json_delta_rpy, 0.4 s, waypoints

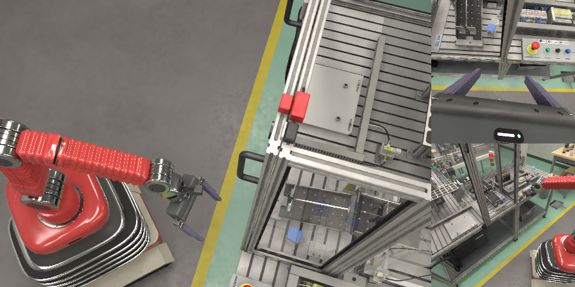R 450 -356 178, 33 -41 -85, -78 -63 0, 128. Camera 287 -698 1664, 19 34 -92, 88 -47 0

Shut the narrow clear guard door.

{"done": true}
